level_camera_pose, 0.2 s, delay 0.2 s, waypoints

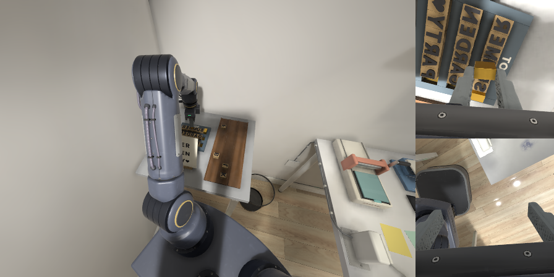R 530 248 -60, 0 100 0, 81 0 -59, 110. L -84 596 574, 0 100 0, 3 0 100, 27. Base. Head 36 52. Camera 1483, 0 79 62, 100 0 0
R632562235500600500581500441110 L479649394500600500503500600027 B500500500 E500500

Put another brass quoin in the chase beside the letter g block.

L491650383500600500520500598018 B500500499 E499500
